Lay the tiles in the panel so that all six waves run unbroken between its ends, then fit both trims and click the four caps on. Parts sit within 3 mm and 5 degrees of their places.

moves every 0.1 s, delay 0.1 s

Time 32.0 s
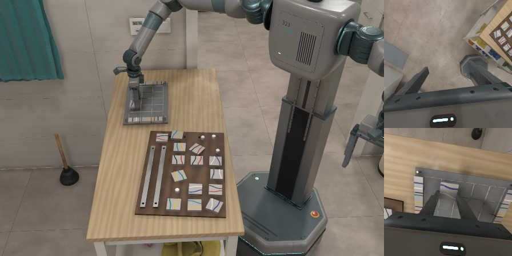C541 R425804655500600499497501600054e474681697 L614699429500600500427500569128e686667455

R500503500
R500507500
R500511500
R500511500
R500509500
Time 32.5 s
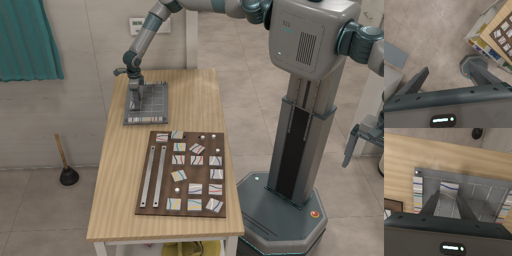C541 R424806655500600499497501600054e473682696 L614699429500600500427500569128e686667455

R501506501
R501502501
hold
hold
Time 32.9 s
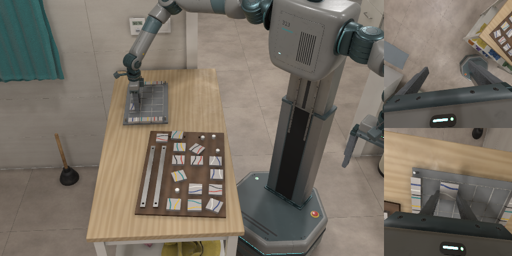C541 R424809655500600499497501600054e473683695 L614699429500600500427500569128e686667455

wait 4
R500500501
R500501501
R500501501
R500500500500499500514
R500499500500499500508
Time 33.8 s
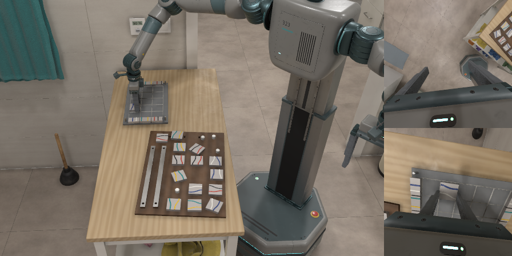C541 R424809655500600499497501600054e472684694 L614699429500600500427500569128e686667455

hold
hold
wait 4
R501493501
R501486500
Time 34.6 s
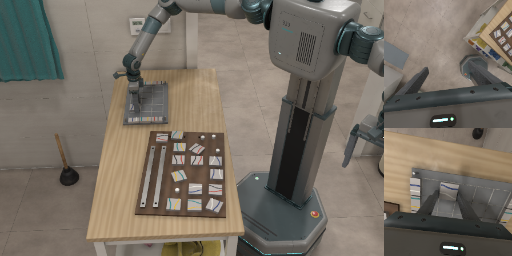C541 R424810655500600499496501600062e472684694 L614699429500600500427500569128e686667455

R503477496
R507473489500501500504
R517478475
R527486460500502500500
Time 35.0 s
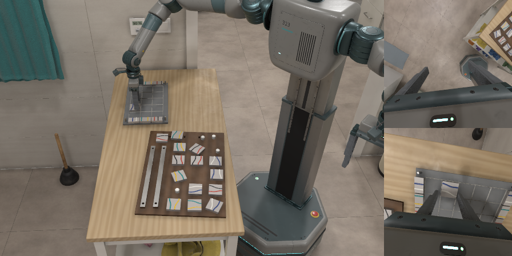C541 R424804653500600499496501600062e473681697 L614699429500600500427500569128e686667455

R537493444
R543497433500502500500
R547499426500502500500e485514470
R549500422500503500500e482517461
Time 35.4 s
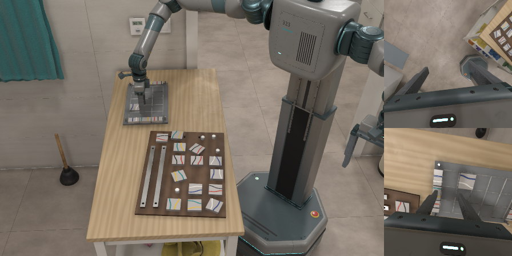C541 R435800637500600500498500600066e472682694 L614699429500600500427500569128e686667455

R548500423e481518455
R546500428500502500500
R539500440500502500500
R531500453
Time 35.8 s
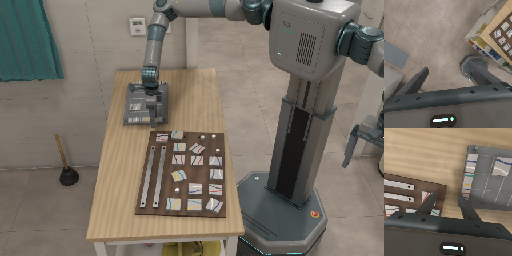C541 R450801610500600500501500600066e466687681 L614699428500600500427500569128e686667455

R521502469
R513505482499501499500
R507506493
R503505497
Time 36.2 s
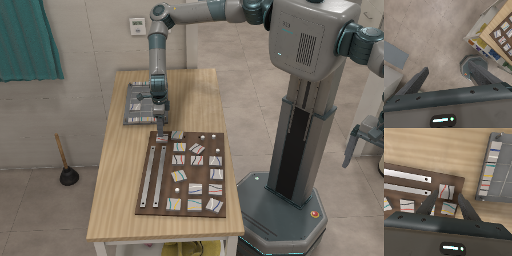C541 R458801597500600500502500600066e463692671 L614699428500600500427500569128e686667455

hold
hold
hold
hold
hold
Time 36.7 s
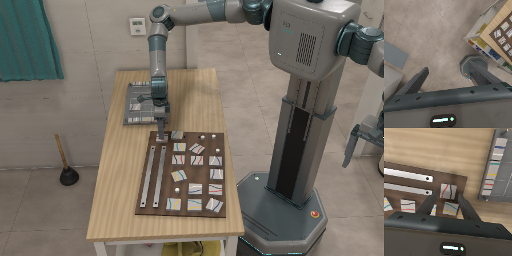C541 R459803596500600500503500600066e463693670 L614699428500600500427500569128e686667455

hold
hold
R500500502
hold
hold
R501499501
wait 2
R500504501
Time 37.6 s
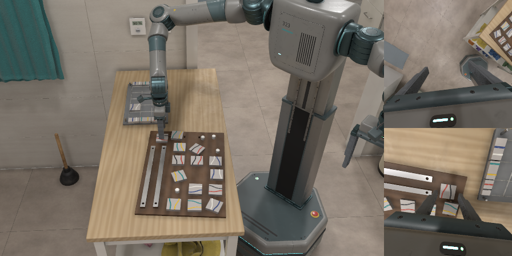C541 R459803596500600500503500600066e463693670 L614699428500600500427500569128e686667455

R499510501
R500516501
R501517501
R502516500
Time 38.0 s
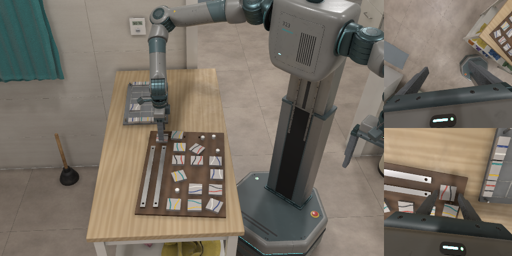C541 R459807596500600500503500600066e463694670 L614699428500600500427500569128e686667455

R501512500
R500507500
R500503501
hold
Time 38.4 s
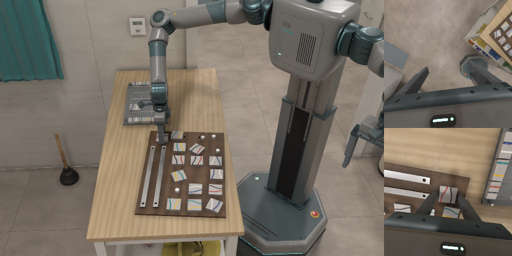C541 R459811596500600500503500600066e463697668 L614699428500600500427500569128e686667455

hold
R501499501500500500480
hold
hold
hold
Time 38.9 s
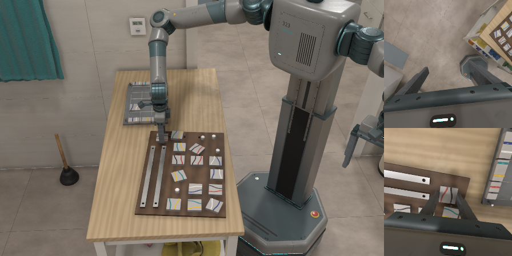C541 R459811596500600500503500600054e463697668 L614699428500600500427500569128e686667455

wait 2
R500493500
R500485501500501500500
R500474504500504500500
R499469511500508500500
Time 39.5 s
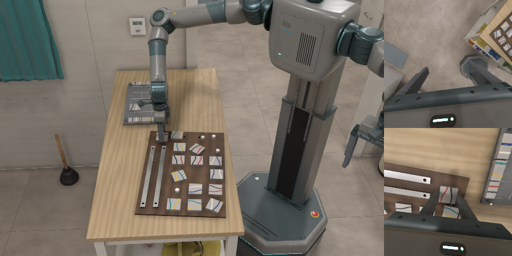C541 R459808596500600500504500600054e463696668 L614699428500600500427500569128e686667455

R497472523500517500500
R496481536500526500500
R494490549500535500500
R492495557500541500500
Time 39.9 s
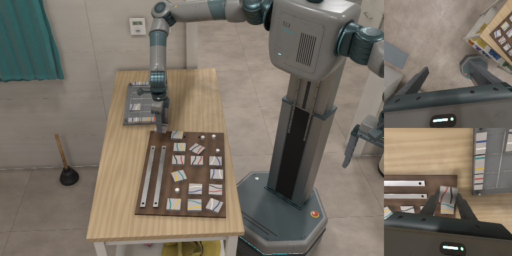C541 R458800604500600500525500597054e465691677 L614699428500600500427500569128e686667455

R492498561500543500500
R492500563500544500500
R492501561500544500500
R492501559500544500500
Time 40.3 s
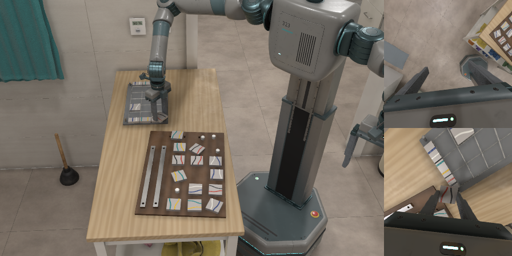C541 R455800625500600500569500572054e471685692 L614699429500600500427500569128e686667455

R491499559500543500500
R491499558501542500500
R492501553500537500500
R493506545500530500500 L501499501
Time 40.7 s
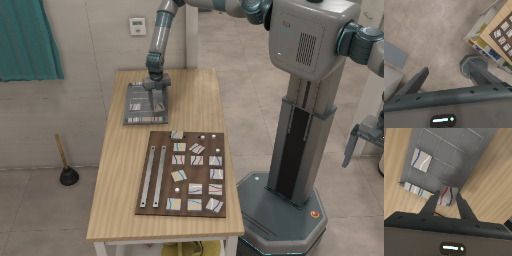C541 R452800645500600500596500529054e477678703 L614699429500600500427500569128e686667455

R495510532500521501500
R497513520501513500500
R498511510
R499507504
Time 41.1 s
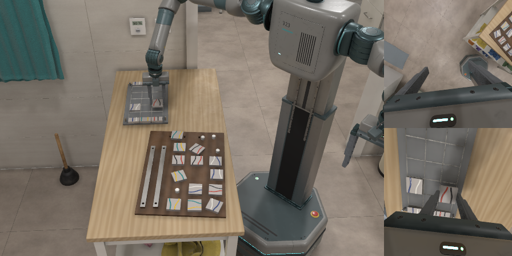C541 R450804655500600500600500505054e480675707 L614699429500600500427500569128e686667455

hold
R501500500
hold
hold
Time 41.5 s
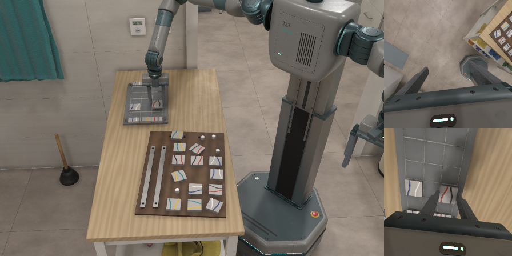C541 R450805656500600501600500504054e480676706 L614699429500600500427500569128e686667455

hold
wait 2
R500503500
R499506500
R500510501
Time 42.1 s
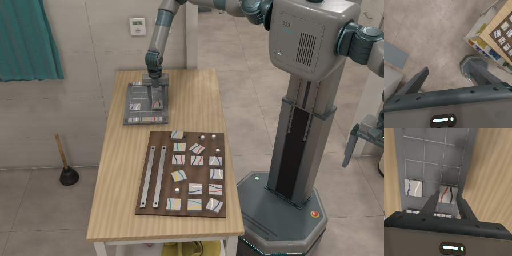C541 R450806656500600501600500504054e480676706 L614699429500600500427500569128e686667455

R500511502
R501509502499500501500
R501506502
hold
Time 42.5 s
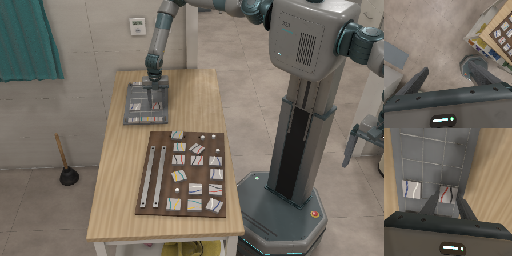C541 R450809656500600500600500504054e479678705 L614699429500600500427500569128e686667455

R501500501500500500514
R501499500500500500508
hold
hold
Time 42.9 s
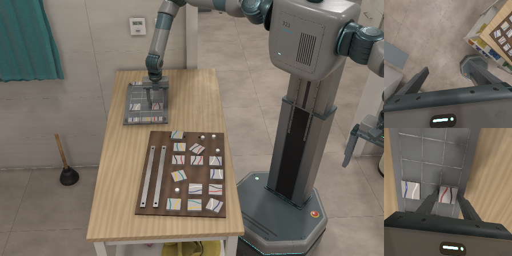C541 R450810656500600500600500504062e479678705 L614699429500600500427500569128e686667455

hold
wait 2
R501494500
R501487499
R502478496500498500500
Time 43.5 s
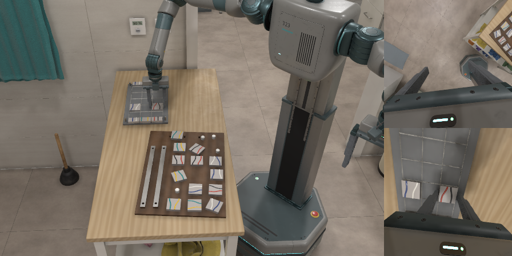C541 R450809656500600500600500504062e479678705 L614699429500600500427500569128e686667455

R505474491500494500504
R513477475500485500500
R521485457500475500500
R528493440500465500500e483517475
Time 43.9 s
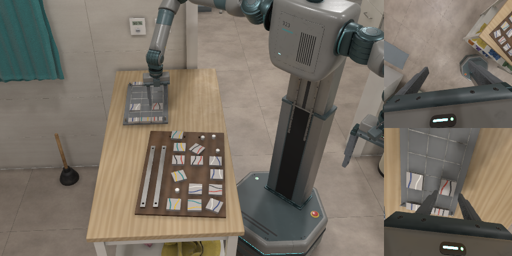C541 R452802651500600500599500514066e480675707 L614699429500600500427500569128e686667455

R532499430500459500500
R534502422501456500500
R536504417501454500500
R534502415500454500500
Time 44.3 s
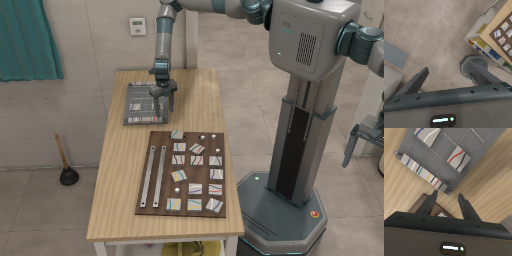C541 R462801626500600500581500558066e474682697 L614699428500600500427500569128e686667455

R532499416500454500500
R532496419500455500500e479526430
R533496423500457500500e482521428
R530497434499463500500e487516435
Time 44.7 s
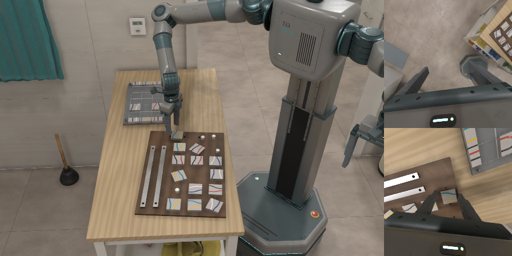C541 R473801598500600500539500592066e465693675 L614699428500600500427500569128e686667455

R524499448500471500500
R515503467500481500500
R508505481500490500500
R503506493
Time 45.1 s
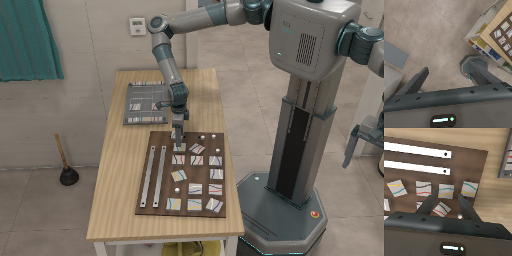C541 R480802580500600501507500600066e461698656 L614699428500600500427500569128e686667455

R500504499499499500500
hold
hold
hold
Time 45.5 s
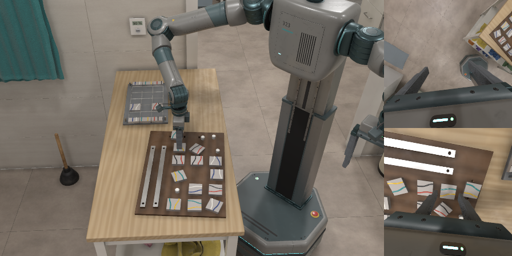C541 R480803579500600500505500600066e461699654 L614699428500600500427500569128e686667455

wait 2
R501504501
R501509502
R501514502
R500515501
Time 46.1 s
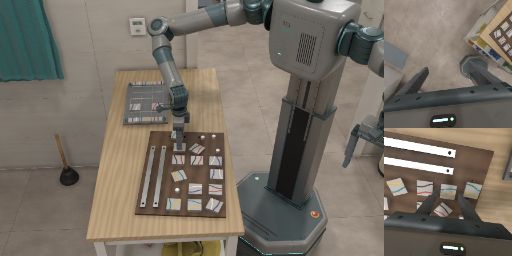C541 R480804579500600500505500600066e461700654 L614699428500600500427500569128e686667455

R500514501
R499512501
R499508500
R500504499
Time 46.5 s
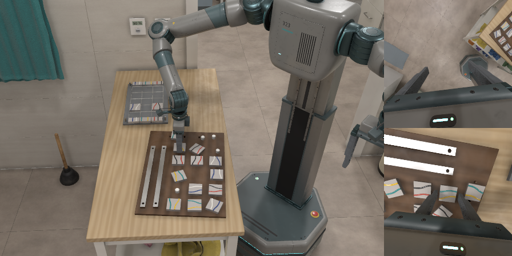C541 R480809579500600500505500600066e462703653 L614699428500600500427500569128e686667455

hold
hold
hold
R500500501500500500480
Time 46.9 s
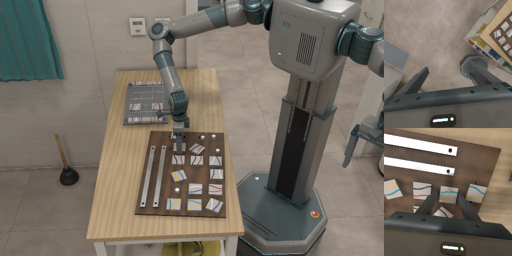C541 R480811579500600500505500600066e462703652 L614699428500600500427500569128e686667455

hold
hold
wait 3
R500493502
R499485504
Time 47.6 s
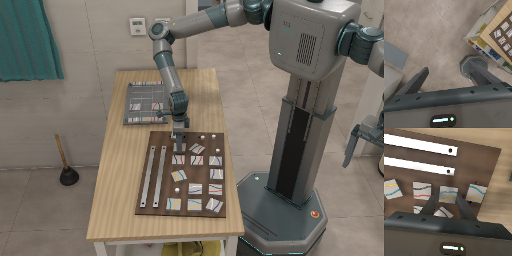C541 R480811579500600500505500600054e462703652 L614699428500600500427500569128e686667455

R496475508
R491469516
R481470533500499500500
R472476550500498499500
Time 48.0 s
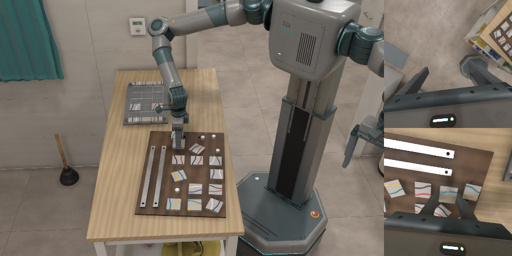C541 R479804581499600500505500600054e462700656 L614699428500600500427500569128e686667455

R463486565500498499500
R458493573500498500500e512469561
R455498578500498500500
R455500578500497500500
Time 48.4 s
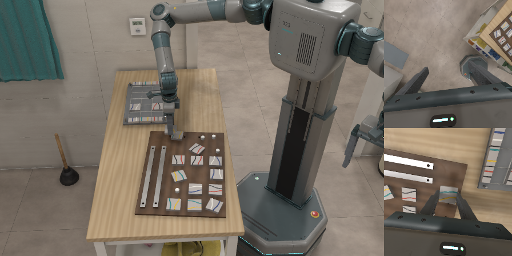C541 R470798597500600500503500600054e464690675 L614699428500600500427500569128e686667455

R455502578
R455503577501498501500
R456503577501498501500
R458502575501498501500
